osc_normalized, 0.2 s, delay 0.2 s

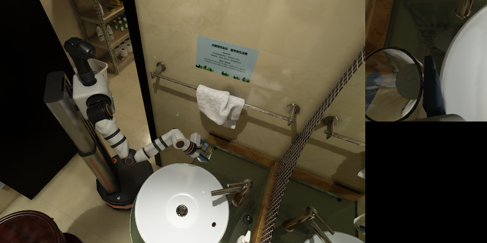R 530 -421 198, 64 -29 -71, -42 -91 0, 77. Camera 239 -904 1180, 20 60 -77, 95 -31 0

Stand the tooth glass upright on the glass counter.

[0.151, 0.096, -0.219, -0.013, -0.003, -0.102, -0.38]
